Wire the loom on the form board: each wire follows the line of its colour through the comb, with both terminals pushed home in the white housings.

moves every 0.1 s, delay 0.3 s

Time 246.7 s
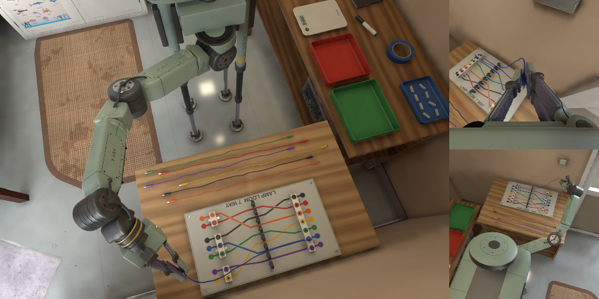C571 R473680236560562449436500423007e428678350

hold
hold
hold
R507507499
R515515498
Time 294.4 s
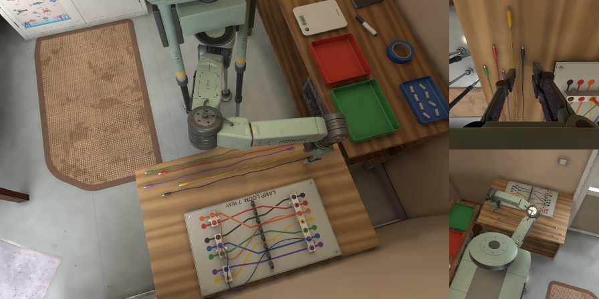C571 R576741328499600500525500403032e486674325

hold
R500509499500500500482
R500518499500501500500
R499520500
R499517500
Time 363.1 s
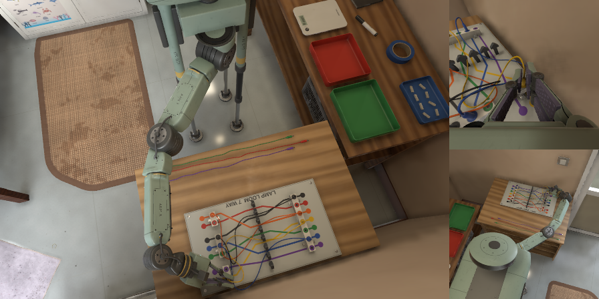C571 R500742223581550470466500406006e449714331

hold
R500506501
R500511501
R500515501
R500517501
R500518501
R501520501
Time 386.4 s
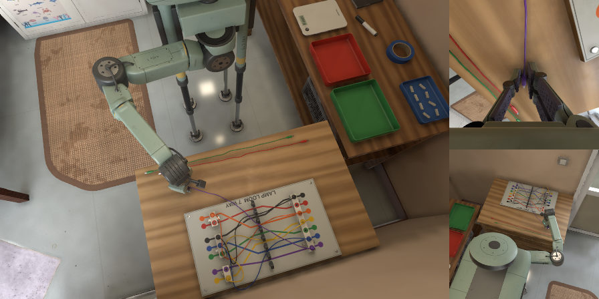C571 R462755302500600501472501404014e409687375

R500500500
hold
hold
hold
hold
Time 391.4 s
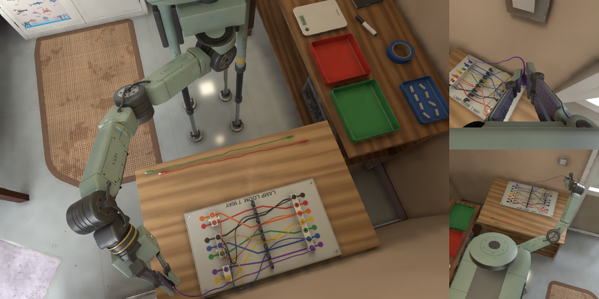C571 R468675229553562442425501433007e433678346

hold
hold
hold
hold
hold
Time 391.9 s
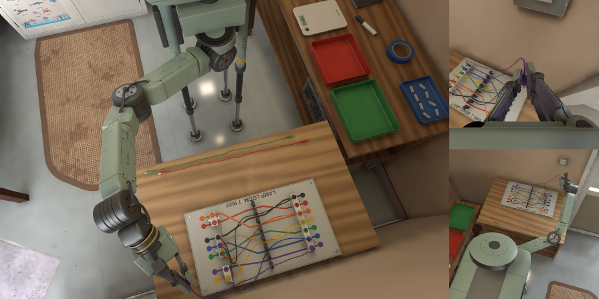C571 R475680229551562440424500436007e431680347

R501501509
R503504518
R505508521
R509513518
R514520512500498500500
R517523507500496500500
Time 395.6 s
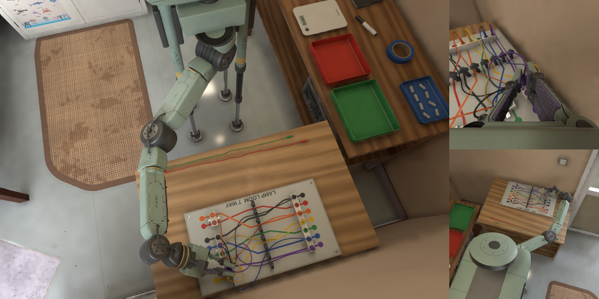C571 R501737230583550476472501404007e445718335

R500500500
hold
hold
R500503500
R500506500
R500506499
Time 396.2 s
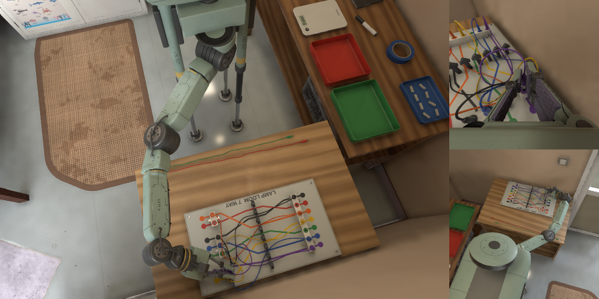C571 R501740229583550475471500404007e445719334

R500505499
hold
hold
R499503500
R498504501
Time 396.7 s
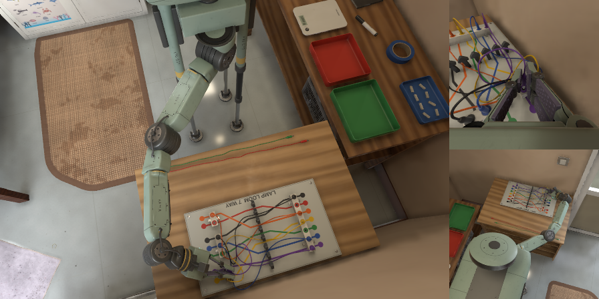C571 R501742229583550475471500404007e446720334

R497504501
R497504501
hold
hold
R495503500
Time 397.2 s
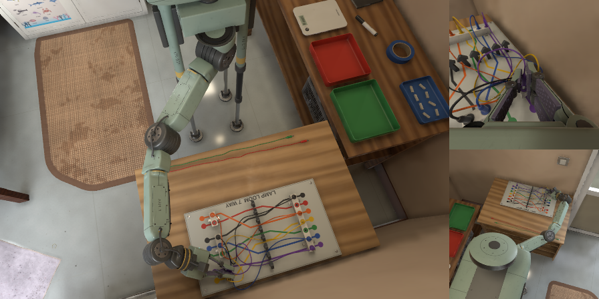C571 R501742229583549475471500404007e445720335

R492503500
R491502501
R491502501
R492502502
R493502502
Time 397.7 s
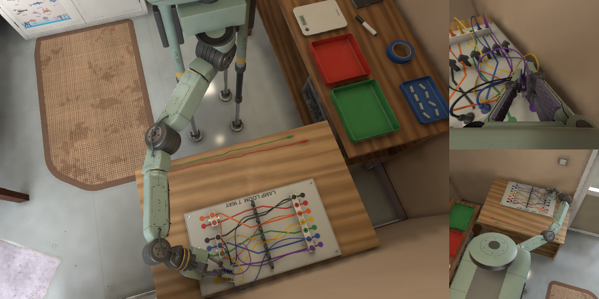C571 R500742229584548475471500404007e446720335

hold
hold
R498501500
R500500500
R500502500
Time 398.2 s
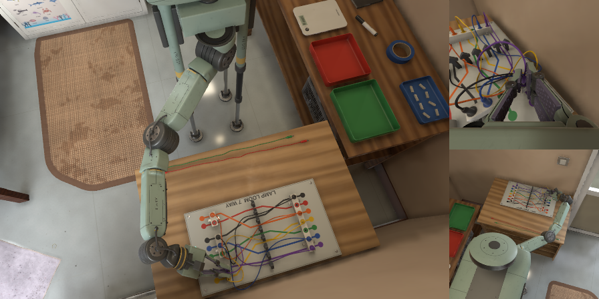C571 R498742230583549475471500404007e444720335

R500505500
hold
hold
R500508500
R500511500
R499513500
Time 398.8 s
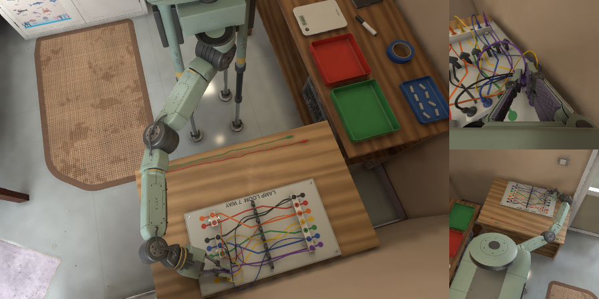C571 R498742230583549475471500404007e444720335

R499515500
R500516500
R500513500
hold
R500513500
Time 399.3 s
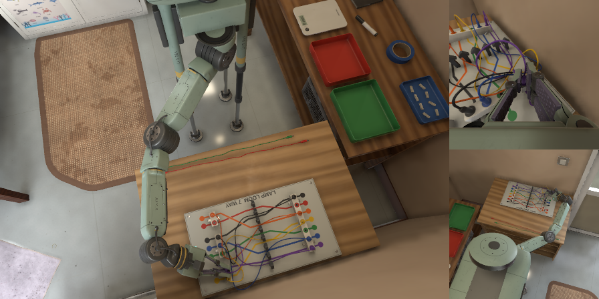C571 R498743230584548474471499404007e444721336

hold
hold
R500507500
R500502500
R499500500
R499498500
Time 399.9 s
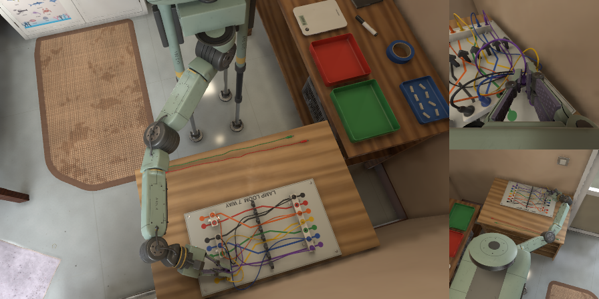C571 R498743230584548474471499404007e444722336

hold
hold
R499498500500500500510
R499498500500500500506
hold
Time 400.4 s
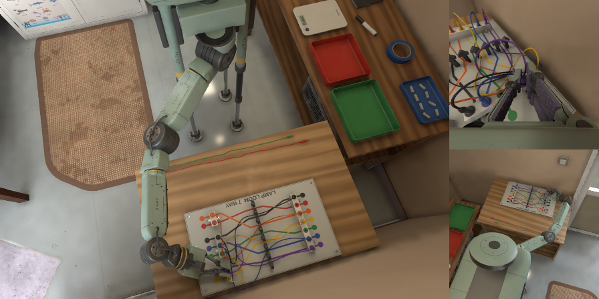C571 R498743230583550475471500404007e444721336

hold
R498497501
R493491502
R489486503
R488484504
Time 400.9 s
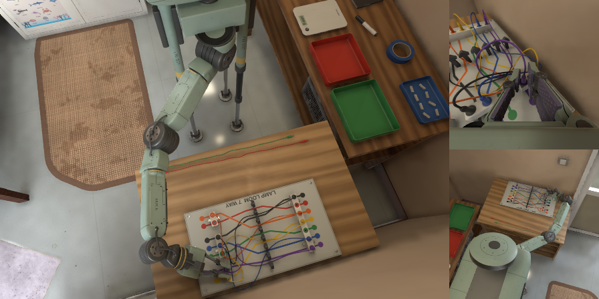C571 R497742230583550475471500404014e444720336

R490488504
R495494502
hold
hold
R500500500
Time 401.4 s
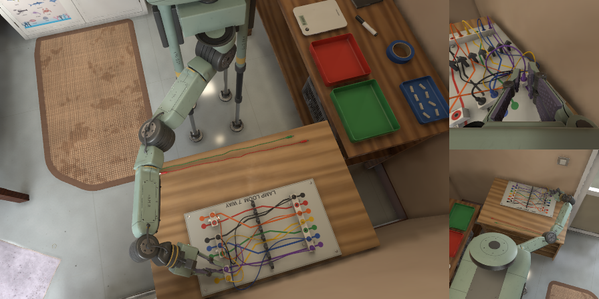C571 R492736232583550475471500404014e441717337

R502492503500499502500
R505479507500497507500
R511470516500495511518
R518470527501494514500
R524479535501494514500
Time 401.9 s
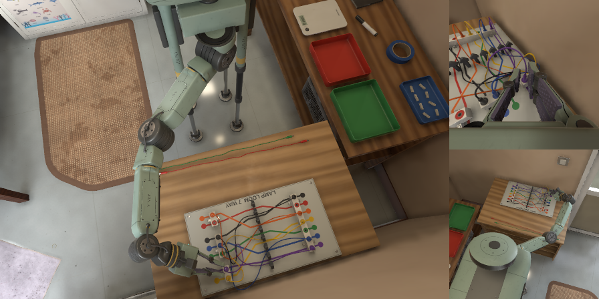C571 R493732233581554477473499404014e440714337

R529491541501494513500
R530500543501494512500
R531503543501494512500e488487511
R532505544501494512500e492483507
R530505543501494511500
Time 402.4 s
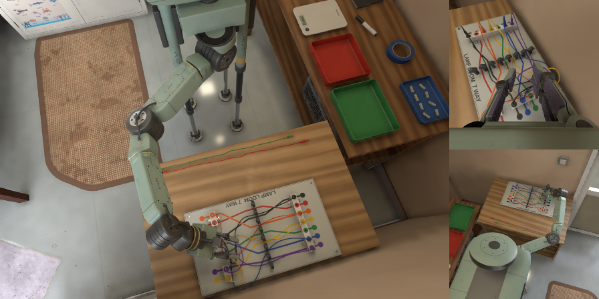C571 R505723250569571484483495402032e434705340

R531505544501494511500
R531505545501495511500
R531504543501495511500
R531504544501494511500
R530504543501494511500
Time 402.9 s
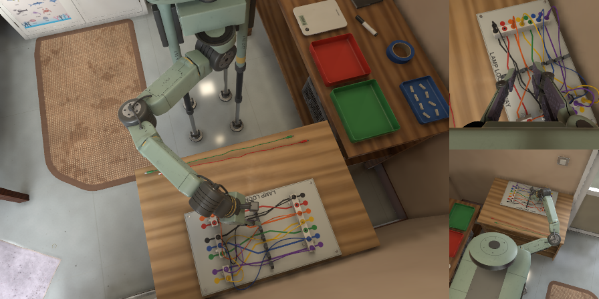C571 R523725276551586491495493400032e431695344

R531504544501494511500
R531504542501495511500
R531504542501495511500
R531504544501495511500
R531504544501495511500
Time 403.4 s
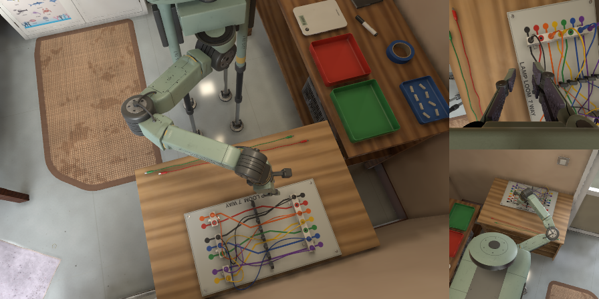C571 R539728297534594496506494400032e437686340

R531504544500495511500
R530505543500495511500
R530507543501495510500e548499484
R531510543501495510500e551506484
R529517539501496507500
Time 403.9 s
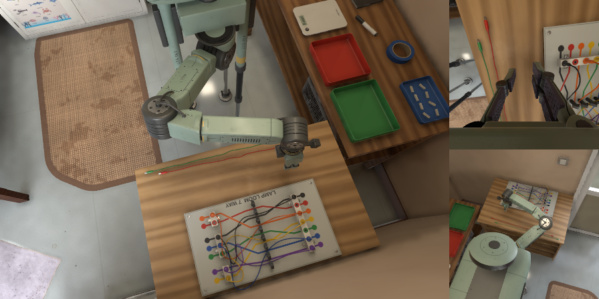C571 R557730323512599499517497401032e460671332

R525524535501498505500
R519526527
R513522518
R508514511
hold
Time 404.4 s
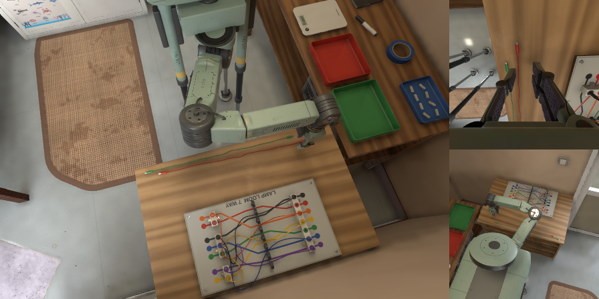C571 R570739342499600500522500403032e480673326

hold
hold
hold
R500509499500499500482
R500518499
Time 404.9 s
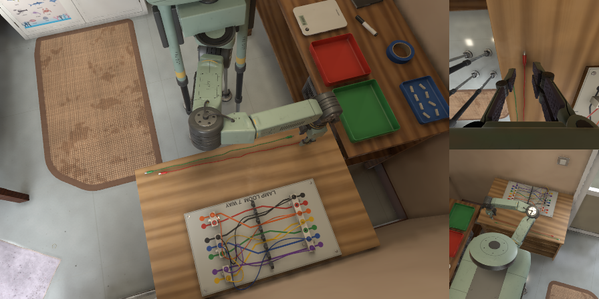C571 R573744346500600500522500403032e486675325

R500520500500500500500
R500517500
R499515500
R500513500
R500508500
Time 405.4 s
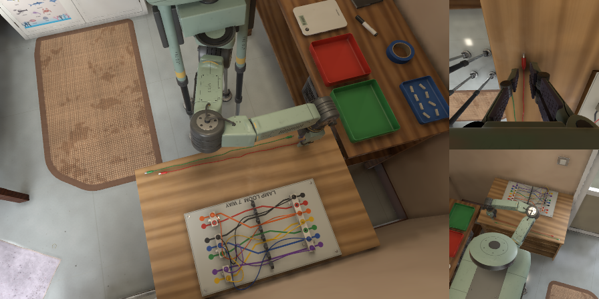C571 R573751346500600500523500403016e486678324

R500502500
R500501500500500500486
hold
hold
hold
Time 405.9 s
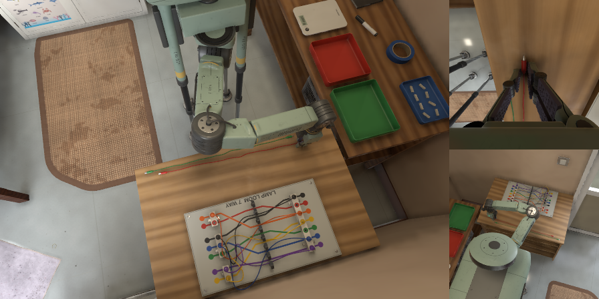C571 R573755345500600500523500403013e487680324

hold
R500500500
hold
hold
R500489498
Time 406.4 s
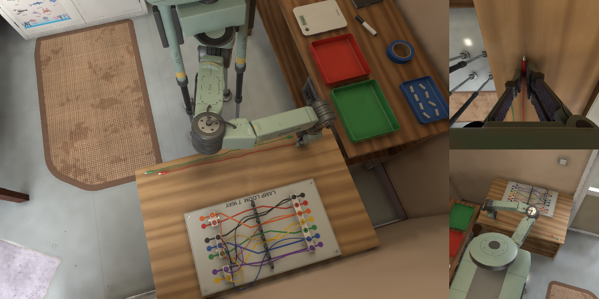C571 R573755346500600500523500403007e487680324

R499478495499500500500
R499472487498498503500
R500471478497496505500
R501468468496495508500
R501466462494494510500
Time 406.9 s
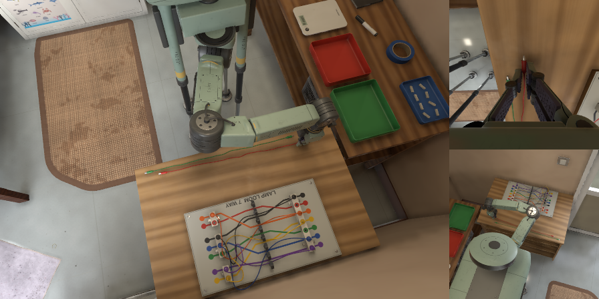C571 R573749344499600499523499403007e486678324

R501465459493493511500
R500468459493492512500
R498474460492492513500
R497481463491491514500
R496488466490490514500
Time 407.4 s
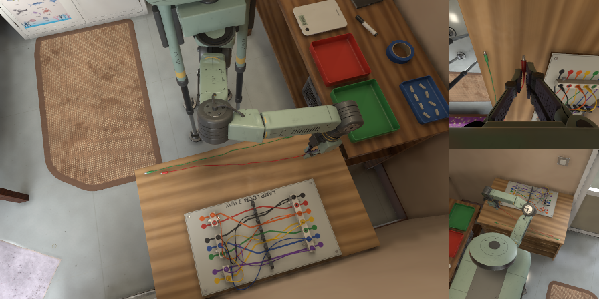C571 R573731325483598490534496406007e492668327

R494494469491490514500
R494499471491491514500
R494500472491491514500
R494500474491491514500
R494500473491490513500
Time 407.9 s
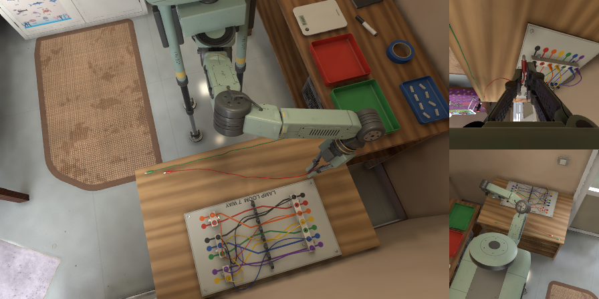C571 R571723305461587469553494415007e505663331

R495499473492490513500
R494500474492491513500
R493507475492491513500
R491515477493493511500
R490524482496495507500
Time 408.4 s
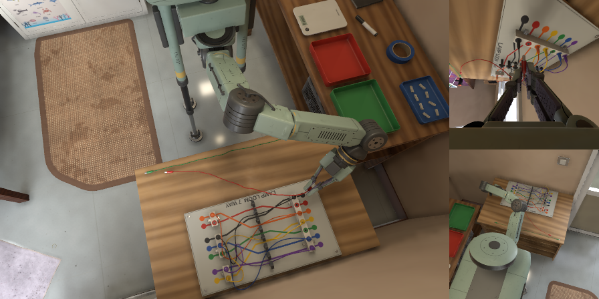C571 R567723290448569449568497426007e511663333

R489530487498497503500
R490530492
R492525495
R496516497
R499507499
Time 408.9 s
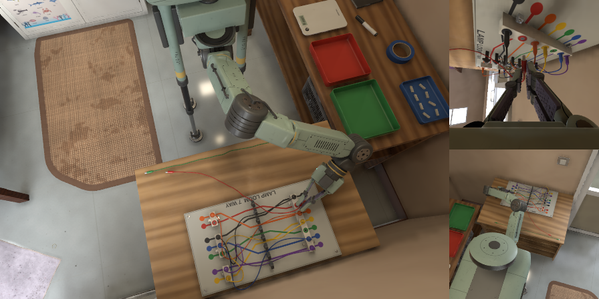C571 R562734282445558441573500432007e512667331

hold
hold
hold
R499503500
R499505500
R499506500
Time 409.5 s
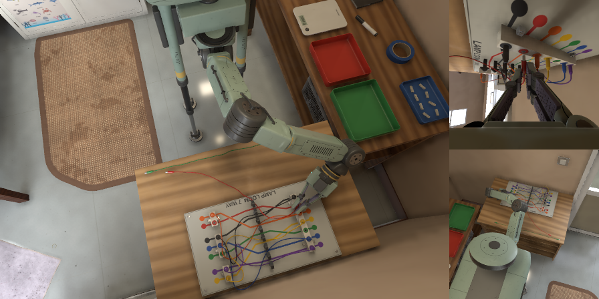C571 R561740281445559440574500432007e512670329

R500505501
R500504501
hold
hold
hold
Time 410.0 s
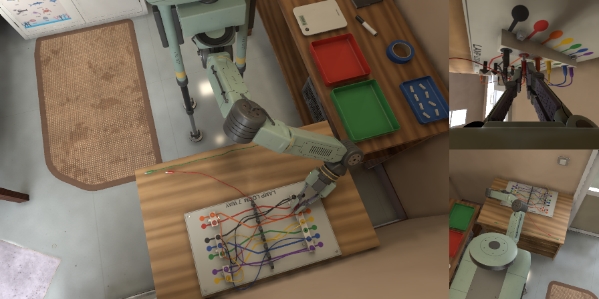C571 R561742281445558440573500432007e512671329

hold
R501502501
R502503502
R502503502
R502504503
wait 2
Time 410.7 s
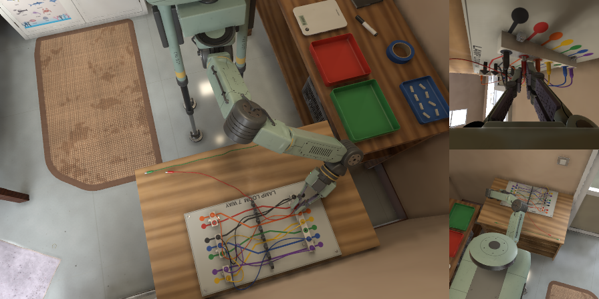C571 R561742281445558440573500432007e512672329

R504503504
R507502505
R508501506
R507501507
R506501507
